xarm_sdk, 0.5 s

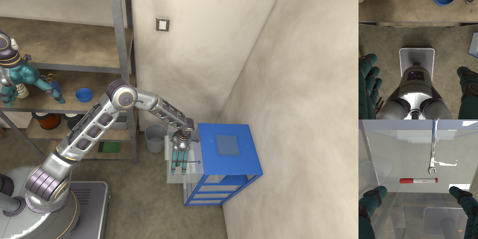R 370 -805 761, 3 6 -100, -100 -1 -3, 167, tips 0 -99 232, 37 164 207, 0 96 234, -37 164 207. L 452 -24 1184, 0 0 -100, 0 -100 0, 202, tips 0 120 232, 37 -117 234, 0 -117 234, -37 -117 234. Camera -264 -627 2049, 57 -13 -81, -5 -99 13
right.set_servo_cartesian([370.1, -805.3, 761.1, -178.5, 3.5, -89.5])
right.set_gripper_position(706)
right.move_thumb(0.0, -99.5, 232.2)
right.move_index(36.8, 163.8, 207.0)
right.move_middle(0.0, 96.3, 234.5)
right.move_ring(-36.8, 163.8, 206.7)
left.set_servo_cartesian([452.2, -23.9, 1184.2, -179.8, 0.2, 0.0])
left.set_gripper_position(850)
left.move_thumb(0.0, 119.6, 231.8)
left.move_index(36.8, -116.9, 234.5)
left.move_middle(0.0, -116.9, 234.5)
left.move_ring(-36.8, -116.9, 234.5)

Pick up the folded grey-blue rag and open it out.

right.set_servo_cartesian([368.4, -816.6, 880.2, -178.9, 4.0, -89.5])
right.set_gripper_position(561)
right.move_thumb(0.0, -85.1, 232.2)
right.move_index(36.9, 163.8, 206.0)
right.move_middle(0.0, 73.8, 234.4)
right.move_ring(-36.9, 164.0, 206.5)
left.set_servo_cartesian([452.0, -23.7, 1184.2, -179.9, 0.0, 0.0])
